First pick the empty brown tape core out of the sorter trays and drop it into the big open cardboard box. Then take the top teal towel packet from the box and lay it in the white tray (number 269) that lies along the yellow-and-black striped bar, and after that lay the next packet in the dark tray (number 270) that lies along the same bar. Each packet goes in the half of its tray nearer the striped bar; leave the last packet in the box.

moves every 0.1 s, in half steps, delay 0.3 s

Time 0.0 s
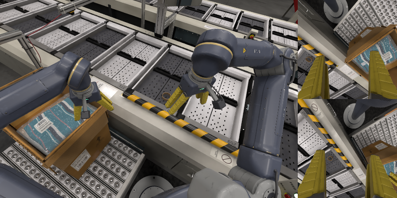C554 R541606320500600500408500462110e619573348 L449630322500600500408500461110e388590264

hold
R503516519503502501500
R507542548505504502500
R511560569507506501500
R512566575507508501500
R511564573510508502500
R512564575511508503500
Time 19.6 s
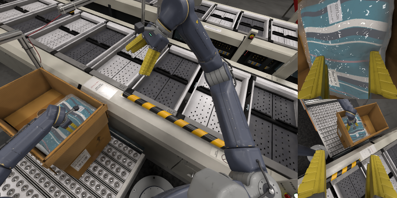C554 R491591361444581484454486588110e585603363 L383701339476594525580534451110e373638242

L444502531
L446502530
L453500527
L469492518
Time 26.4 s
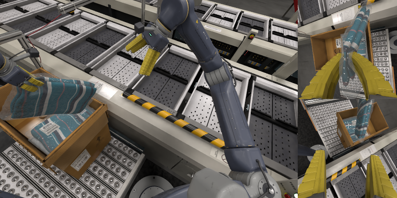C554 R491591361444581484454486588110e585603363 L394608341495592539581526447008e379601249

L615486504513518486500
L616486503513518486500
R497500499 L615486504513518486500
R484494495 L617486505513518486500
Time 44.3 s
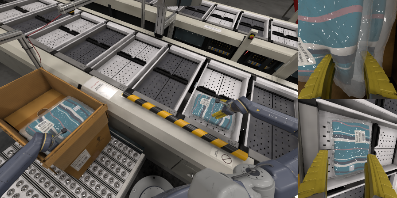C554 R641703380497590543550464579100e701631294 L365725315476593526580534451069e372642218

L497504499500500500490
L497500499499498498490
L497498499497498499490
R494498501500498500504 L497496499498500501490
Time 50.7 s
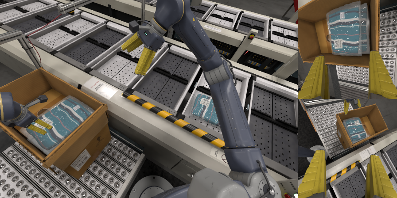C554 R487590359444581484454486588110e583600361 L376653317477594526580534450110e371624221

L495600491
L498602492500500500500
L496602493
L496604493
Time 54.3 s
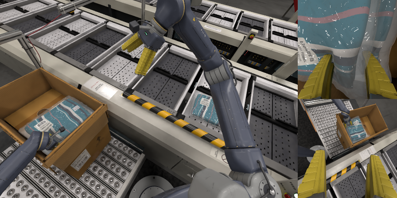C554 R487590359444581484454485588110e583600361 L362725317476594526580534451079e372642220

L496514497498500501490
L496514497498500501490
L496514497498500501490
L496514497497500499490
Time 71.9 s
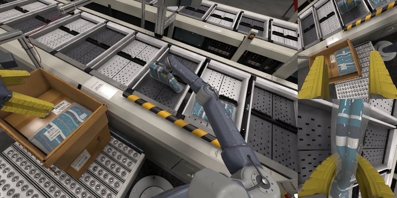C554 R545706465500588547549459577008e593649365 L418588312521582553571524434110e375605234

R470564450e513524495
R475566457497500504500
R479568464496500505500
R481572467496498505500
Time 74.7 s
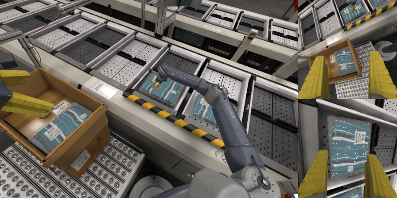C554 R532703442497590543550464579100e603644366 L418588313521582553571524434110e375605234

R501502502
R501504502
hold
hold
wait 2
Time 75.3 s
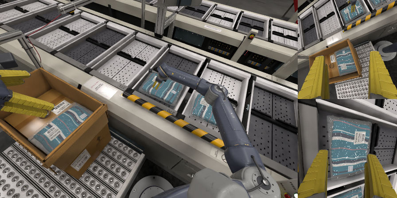C554 R532703442497590543550464579100e603644366 L418588312521582553571524434110e375605234

hold
hold
hold
hold
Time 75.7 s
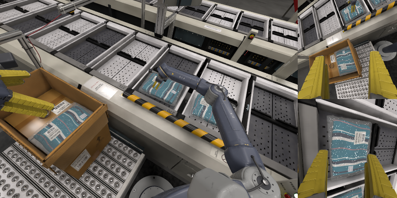C554 R532703442497590543550464579100e603644366 L418588312521582553571524434110e375605234

hold
hold
hold
hold
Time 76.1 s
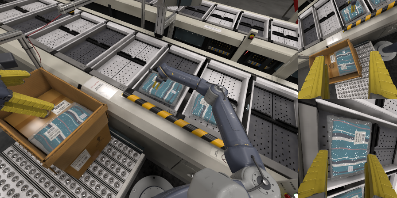C554 R532703442497590543550464579100e603644366 L418588312521582553571524434110e375605234

done
